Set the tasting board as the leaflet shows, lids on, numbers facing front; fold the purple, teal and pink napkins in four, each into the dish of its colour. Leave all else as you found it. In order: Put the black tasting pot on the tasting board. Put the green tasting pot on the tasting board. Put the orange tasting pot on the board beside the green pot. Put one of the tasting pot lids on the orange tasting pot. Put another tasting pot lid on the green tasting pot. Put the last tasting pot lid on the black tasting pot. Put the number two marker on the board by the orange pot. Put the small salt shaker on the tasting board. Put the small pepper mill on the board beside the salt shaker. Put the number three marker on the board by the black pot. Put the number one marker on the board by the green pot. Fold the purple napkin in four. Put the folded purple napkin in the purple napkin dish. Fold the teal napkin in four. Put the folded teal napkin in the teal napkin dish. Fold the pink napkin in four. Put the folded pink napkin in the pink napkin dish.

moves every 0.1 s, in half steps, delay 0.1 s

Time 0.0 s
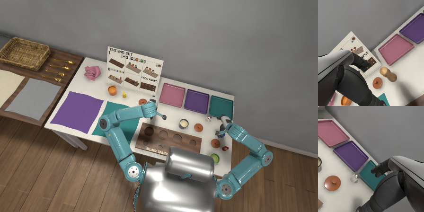C563 R616748341500600500516500599096t515488623i521606624m504606625e668741297 L512742363500600500484500401096t515512623i521394624m504394625e449737336

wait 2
R500502500 L500502500
Re501496494 Le496496495
Re503494490 Le495494492
Re503492488 Le493492491
Re504492486 Le493492489
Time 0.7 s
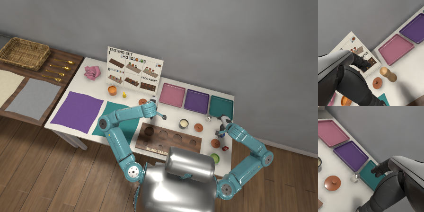C563 R616748341500600500516500599096t515488623i521606624m504606625e668741296 L512742363500600500484500401096t515512623i521394624m504394625e448737335

Re503488483 L501502503e491488488
R500502500e504486481 Le490486485
Re505484480 Le489486484
Re503482479 L500502500e490484482
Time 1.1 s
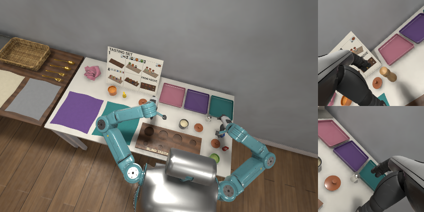C563 R616748341500600500516500599096t515488623i521606624m504606625e669738293 L512742363500600500484500401096t515512623i521394624m504394625e447734333

Re504482477 Le490482482
Re503480476 Le488480481
Re503478476 Le489478479
Re504476474 Le489476479
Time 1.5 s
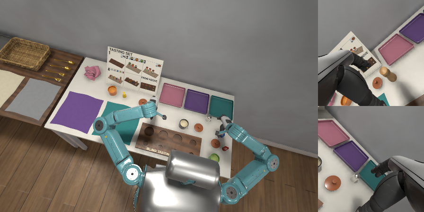C563 R616748341500600500516500599096t515488623i521606624m504606625e670734288 L512743363500600500484500401096t515512623i521394624m504394625e445730329

Re503476476 Le491478481
Re502476478 Le491478481
Re502476478 Le491476481
Re502474478 Le491476481
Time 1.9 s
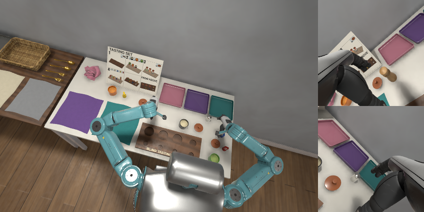C563 R616748341500600500516500599096t515488623i521606624m504606625e670729283 L512743363500600500484500401096t515512623i521394624m504394625e443725325

Re501474479 Le492476482
Re500474481 Le494476483
Re500476481 Le494476483
Re500474481 Le494474483
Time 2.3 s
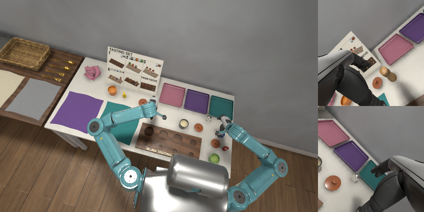C563 R616748341500600500516500599096t515488623i521606624m504606625e670724279 L512743363500600500484500401096t515512623i521394624m504394625e441720321

Re500472481 L500498500e494474483
Re499472483 Le495474485
R500498500e498478487 Le496478486
Re499482490 Le497482489
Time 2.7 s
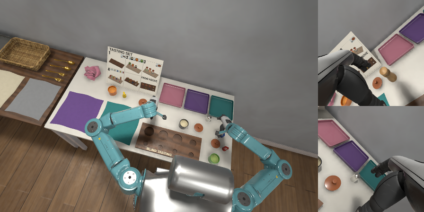C563 R616748341500600500516500599096t515488623i521606624m504606625e670718275 L512742363500600500484500401096t515512623i521394624m504394625e440715318

Re498484492 L498500499e496484491
Re500486493 Le498486492
L500498500
Re500492496 L500498500e499492497
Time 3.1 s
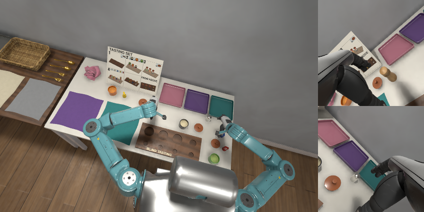C563 R616748341500600500516500599096t515488623i521606624m504606625e670714273 L512742363500600500484500401096t515512623i521394624m504394625e439711316

R500498500 Le499494497
hold
hold
hold
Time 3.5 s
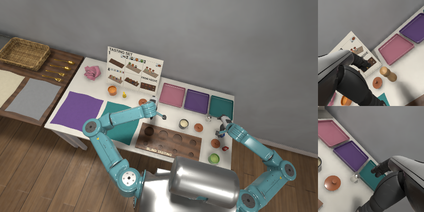C563 R616748341500600500516500599096t515488623i521606624m504606625e670713273 L512742363500600500484500401096t515512623i521394624m504394625e439710315

R494504503500498500500
R486510508500496500500
R473520514500494500500
R461528523500492500500
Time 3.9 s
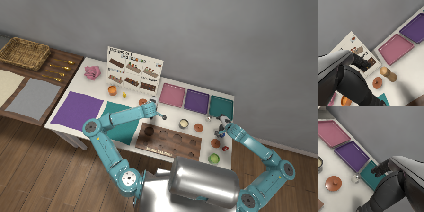C563 R614749341500600500515500599096t515488623i521606624m504606625e669714274 L512742363500600500484500401096t515512623i521394624m504394625e439710315

R447538531500488500500
R435548536500484500500
R428554539502482501500
R427552541502482501500
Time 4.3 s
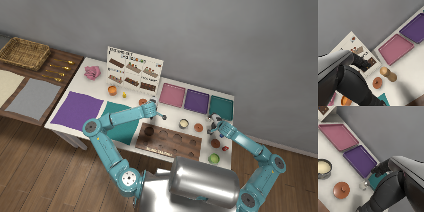C563 R604757347500600499506501600096t515488623i521606624m504606625e662719282 L512742363500600500484500401096t515512623i521394624m504394625e439710315

R427554541500484500500
R425554540501484498500e443524541
R425552540502484501500e444520536
R431550538502484501500
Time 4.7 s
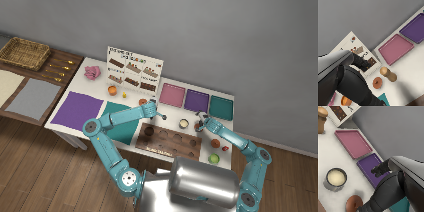C563 R588768356501600499494501600096t515488623i521606624m504606625e650725291 L512742363500600500484500401096t515512623i521394624m504394625e439710315

R441544533502486501500
R454534526502488501500
R468524518502492501500
R479514511502496501500
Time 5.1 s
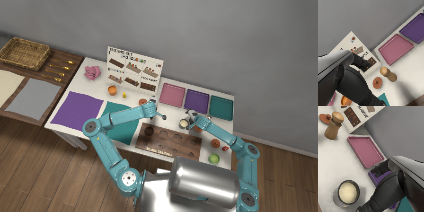C563 R575778363500600499484501599096t515488623i521606624m504606625e640729297 L512742363500600500484500401096t515512623i521394624m504394625e439710315

R490506506502498501500
hold
hold
hold
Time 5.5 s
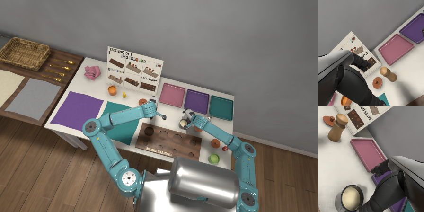C563 R572780364500600500481500598096t515488623i521606624m504606625e637730298 L512742363500600500484500401096t515512623i521394624m504394625e439710315

R501506498i500499500m500499500
R500514500t500502501i500498501m500497500
R500528500t500504501i500498501m500498500
R500540500t500509503i500495502m500496501
R500550500t500504501i500496501m500496500
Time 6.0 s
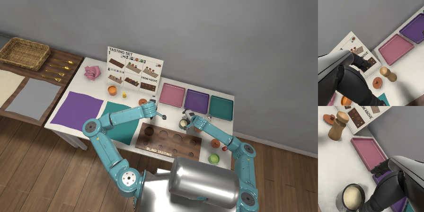C563 R572783364500600500482500598096t515489623i521604625m504604625e637732297 L512742363500600500484500401096t515512623i521394624m504394625e439710315

R500554500t500504501i500496501m500498500
R498552499t500498499i500501499
R498546499t500501500i500498500e490514497
R500534500t500504501m500498500
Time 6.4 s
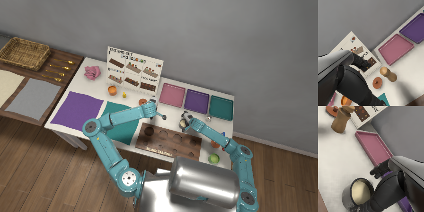C563 R572794364500600500481500598091t515495625i521599626m504601625e635737295 L512742363500600500484500401096t515512623i521394624m504394625e439710315

R500520500t500501500i500499500m500498500
R500510500t500501500m500499500
R500502500t500507501i500495501m500498500
Rt500499499i500499500
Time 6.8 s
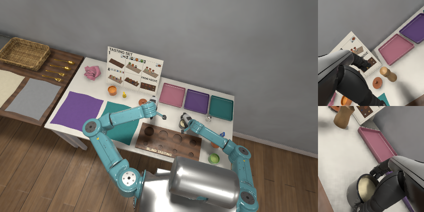C563 R572799364500600500482500598088t515497625i521598626m504600625e634738295 L512742363500600500484500401096t515512623i521394624m504394625e439710315

Rt500501500i500499500m500499500
Rt500505500i500497500m500497500
Rt500501499i500498499m500495500
Rt500502499i500498499
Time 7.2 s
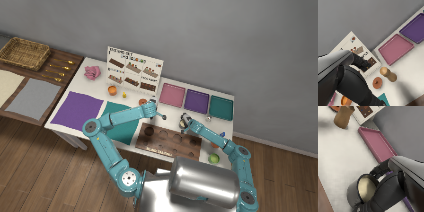C563 R572799364500600500482500598083t515499625i521596626m504598625e634738295 L512742363500600500484500401096t515512623i521394624m504394625e439710315

Rt500501499i500498499m500495500
Rt500504500i500495500m500495500
Rt500505500i500494500m500495500
Rt500505500i500494500m500495500
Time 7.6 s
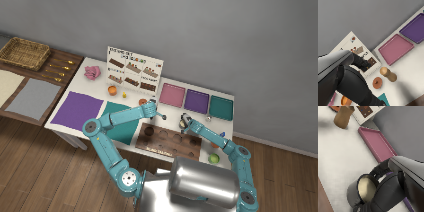C563 R572799364500600500482500598074t515503624i521592625m504592625e634738295 L512742363500600500484500401096t515512623i521394624m504394625e439710315

Rt500504500i500494500m500495500
Rt499500500i500494500m500495500
Rt500499500i500499500m500495500
Rm500495500
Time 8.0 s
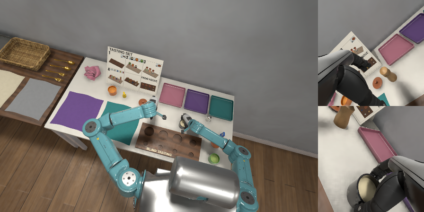C563 R572799364500600500482500598065t515506624i521585625m504586625e634738295 L512742363500600500484500401096t515512623i521394624m504394625e439710315

Rm500495500
Rt500507500i500496500m500499499
Rt500515500i500491500m500497499
Rt501522499i500487499m500495499
Rt501520499
Rt501520498i499487499m500493499
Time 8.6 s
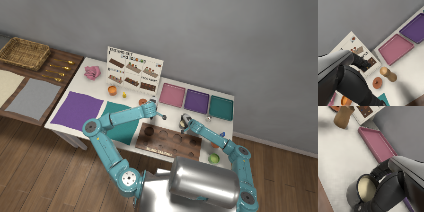C563 R572799364500600500482500598061t515507625i521583625m504583625e634738295 L512742363500600500484500401096t515512623i521394624m504394625e439710315

R500496500
R500486500
R500470500
R500452500
R494442490
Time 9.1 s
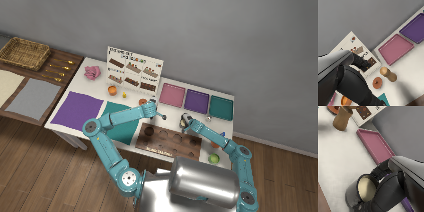C563 R572794364500600500482500598061t515507624i521584625m504583625e634737295 L512742363500600500484500401096t515512623i521394624m504394625e439710315

R487442471
R475456448
R466478424e508502495
R460496411498500499500
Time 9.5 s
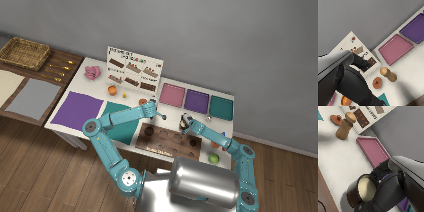C563 R569784356500600501482499598061t515508624i521584625m504583625e637735295 L512742363500600500484500401096t515512623i521394624m504394625e439710315

R459500408
R462508419
R472520442
R484528465
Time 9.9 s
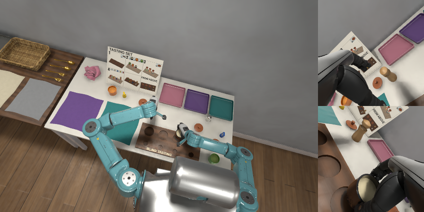C563 R561785339500600500482500598061t515508624i521584625m504583625e636739293 L512742363500600500484500401096t515512623i521394624m504394625e439710315

R493526484
R498518496
hold
hold
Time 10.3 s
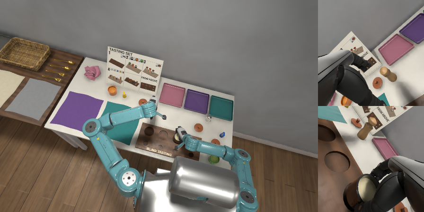C563 R559790335500600500482500598061t515508624i521584625m504583625e635742291 L512742363500600500484500401096t515512623i521394624m504394625e439710315

hold
R500504500
R500512500
R500516500e500500500
R500518500
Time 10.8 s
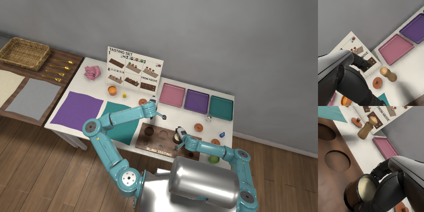C563 R559791336500600500482500598061t515508624i521584625m504583625e635743291 L512742363500600500484500401096t515512623i521394624m504394625e439710315

R499516502
R500514500t500519499
hold
R500502500
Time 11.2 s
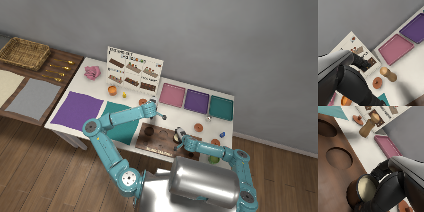C563 R559795336500600500482500598061t515508624i521584625m504583625e635743290 L512742363500600500484500401096t515512623i521394624m504394625e439710315

R500500500
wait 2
R500500500
R500502500t500515499i500490499m501495499
Rt500505500i500497500m500498500
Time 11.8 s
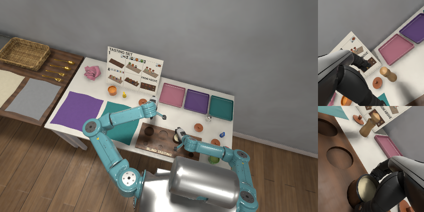C563 R559795336500600500482500598061t515507625i521583625m504583625e635744290 L512742363500600500484500401096t515512623i521394624m504394625e439710315

Rt500499500i500501500m500501500
Rt500499500i500501500
Rt500499500i500502500m500502500
Rt500498500i500502500m500503500
Rt500495500i500507500m500507500
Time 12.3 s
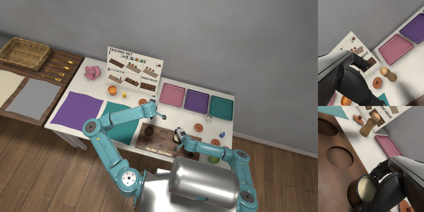C563 R559795336500600500482500598065t514505624i521585625m504584625e635744290 L512742363500600500484500401096t515512623i521394624m504394625e439710315

Rt501489500i500512500m500512500
Rt501491500i500511500m500511500
Rt501495500
hold
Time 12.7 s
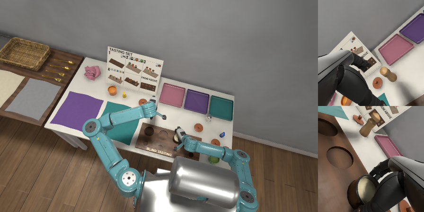C563 R559795336500600500482500598085t515496625i521596625m504595625e635744290 L512742363500600500484500401096t515512623i521394624m504394625e439710315

hold
R500492500
R500480500
R500462500
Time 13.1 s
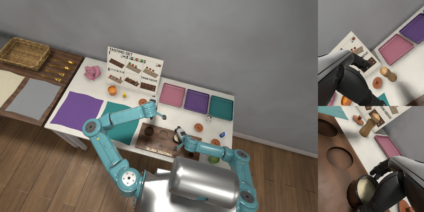C563 R559794336500600500482500598089t515495625i521598625m504598625e635744290 L512742363500600500484500401096t515512623i521394624m504394625e439710315

R504446498
R517434491500498500500
R535434481500494500500i500501500m500501500e542462499
R561454468500490500500
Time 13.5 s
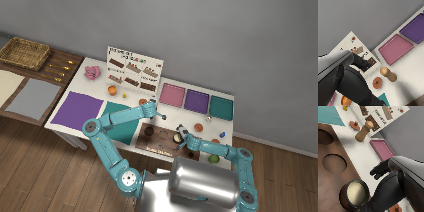C563 R562783334500600500480500598089t515495625i521598625m504598625e637740292 L512742363500600500484500401096t515512623i521394624m504394625e439710315

R579482456500488500500t500499500m500502500
R589498452498486499500m500501500
R590500451498486499500i500501500m500501500
R589500452500486500500
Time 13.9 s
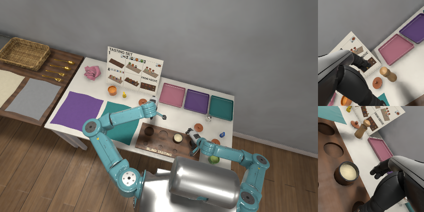C563 R578778326500600500471500596091t515494625i521599625m504600625e654734283 L512742363500600500484500401096t515512623i521394624m504394625e439710315

R589502452500486500500t500499500i500501500m500501500e582450409
R590502451498486499500
R590500451498486499500t500499500i500501500m500501500
R590500451497484501500
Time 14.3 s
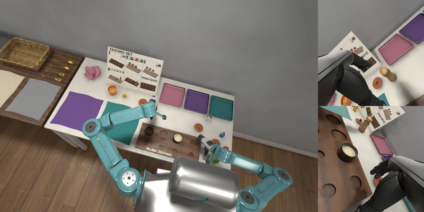C563 R597778315500600501462500592093t515493624i521601625m504600625e671724264 L512742363500600500484500401096t515512623i521394624m504394625e439710315

R589500452499486502500t500499500m500501500
R586502453500486500500
R579506456498488499500
R558522469498492499500
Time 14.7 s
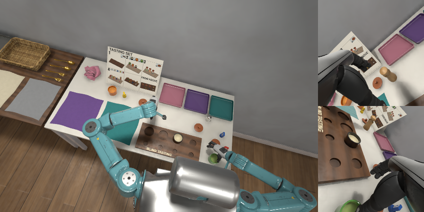C563 R616779305500600501452500588095t515492624i521602625m504601625e679710241 L512742363500600500484500401096t515512623i521394624m504394625e439710315

R534536483500494500500
R514536492
R505526499
R500514500
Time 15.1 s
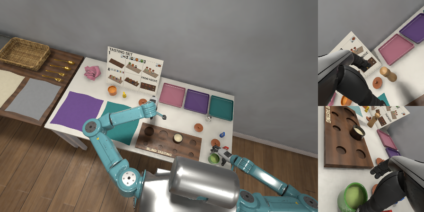C563 R622785302500600500449500586095t515492624i521602625m504601625e680706233 L512742363500600500484500401096t515512623i521394624m504394625e439710315

hold
hold
R499506502t500501500
R499514502t500503500i500498500m500498500
R500528500t500504501i500497501m500499500
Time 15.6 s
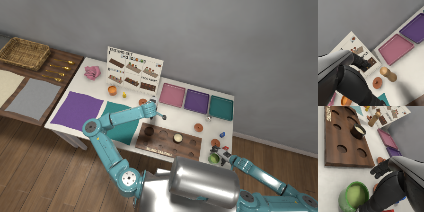C563 R622786302500600500449500586094t515492624i521602625m504601625e680707234 L512742363500600500484500401096t515512623i521394624m504394625e439710315

R500538500t500502500i500498500m500498500
R502544501t500503500i500498500
R502542501t500507501i500496501m500498500
R500532500t499500500i500499500m501500500
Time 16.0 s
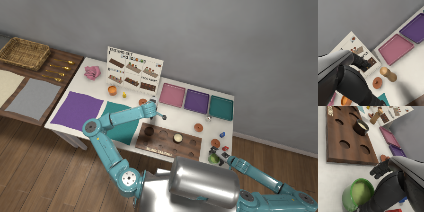C563 R622794302500600500449500586088t515496625i521598626m504599625e679711236 L512742363500600500484500401096t515512623i521394624m504394625e439710315

R500522500t500504501i500497501m500498500
Rt500498499i500501499
Rt500501500i500501500m500499500
Rt500505500i500498500m500498500
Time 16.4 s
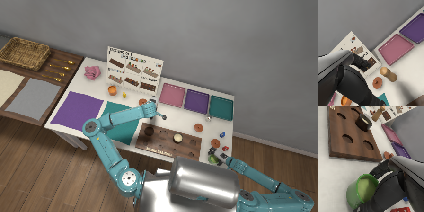C563 R622799302500600500449500586083t515499625i521596626m504598625e679713238 L512742363500600500484500401096t515512623i521394624m504394625e439710315

Rt500501500i500497500m500495500
Rt500502499
Rt500501499i500498499m500495500
Ri500498499m500495500
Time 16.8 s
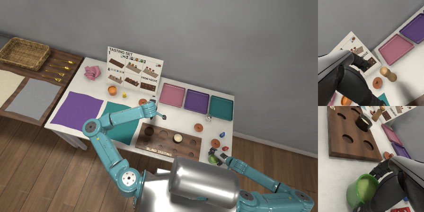C563 R622799302500600500449500586077t515501625i521594626m504593625e679713238 L512742363500600500484500401096t515512623i521394624m504394625e439710315

Rt500504500i500497500m500495500
Rt500505500i500495500m500495500
Rt500505500i500494500m500495500
Rt500505500m500495500
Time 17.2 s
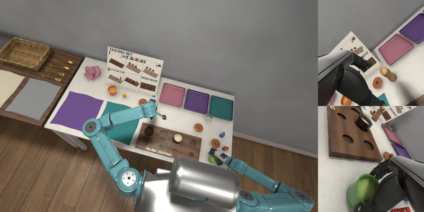C563 R622799302500600500449500586068t515505624i521589626m504587625e679713238 L512742363500600500484500401096t515512623i521394624m504394625e439710315

Rt500499500i500495500m500495500
Ri500495500m500500499
Rt500507500i500496500m500498499
Rt501517500i500494500m500497500
Rt501523498i500490499m500494499
Rt501520498
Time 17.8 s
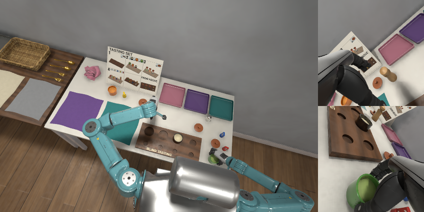C563 R622799302500600500449500586062t515508625i521585625m504584625e679713238 L512742363500600500484500401096t515512623i521394624m504394625e439710315

Rt501520498i499488499m500492499
Ri499487499
R500494500
R500484500
R499468502
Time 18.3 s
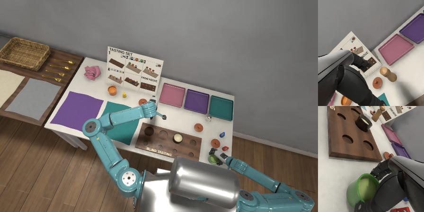C563 R622798302500600500449500586061t516509624i521585625m504584625e679713238 L512742363500600500484500401096t515512623i521394624m504394625e439710315

R497454505
R493442512
R488436523
R480436537
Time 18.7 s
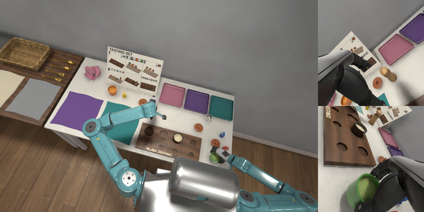C563 R621788304500600500449500586061t516509624i521585625m503584625e680709236 L512742363500600500484500401096t515512623i521394624m504394625e439710315

R475440546
R475450543
R480462534
R486474524e498498527
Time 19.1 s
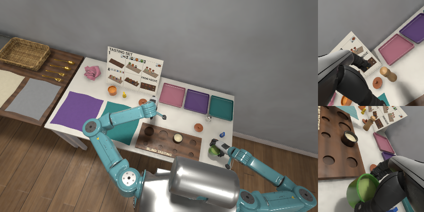C563 R616776313500600500449500586061t516509624i521585625m503584625e679710242 L512742363500600500484500401096t515512623i521394624m504394625e439710315

R492482514
R498492508
R499498502t499519498m501493499
hold
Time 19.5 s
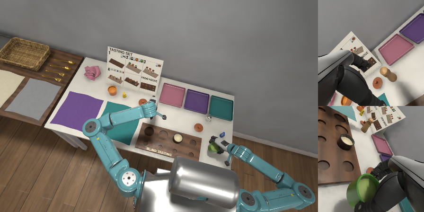C563 R615773315500600500449500586061t516509624i521585625m503584625e679710246 L512742363500600500484500401096t515512623i521394624m504394625e439710315

hold
B500503500
B502512500
B503525500
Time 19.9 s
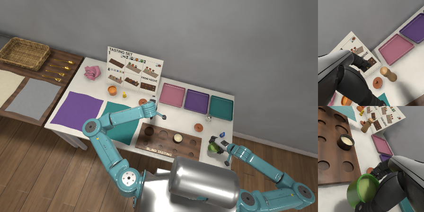C563 R614773316500600500449500586061t514509624i521585625m504584625e679710246 L511742363500600500484500401096t515512623i521394624m504394625e439710315

B505538499
B506549499
Rt502519498 B507556499
B508559499
